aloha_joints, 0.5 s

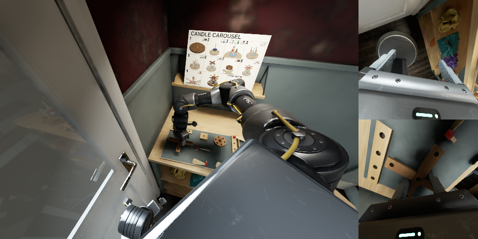R joints 67 46 -94 94 -70 -17 53, 476 -345 57, 0 0 -100, -99 14 0, 52. L joints -5 5 -55 122 0 -100 60, 253 -18 60, 13 -22 -97, 7 -97 23, 110. Torso joints 901. Base. Head -38 47. Camera 113 -50 747, 54 -42 -73, -62 -79 0
[-0.081, 0.087, -0.964, 2.129, 0.005, -1.752, 1.049, 1.00, 1.178, 0.802, -1.647, 1.632, -1.221, -0.294, 0.925, 0.47, 0.901, 0.000, 0.000, 0.000, -0.664, 0.814]

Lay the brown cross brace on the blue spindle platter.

[-0.080, 0.088, -0.967, 2.129, 0.004, -1.752, 1.053, 1.00, 1.182, 0.837, -1.642, 1.679, -1.232, -0.296, 0.937, 0.39, 0.901, 0.000, 0.000, 0.000, -0.664, 0.814]
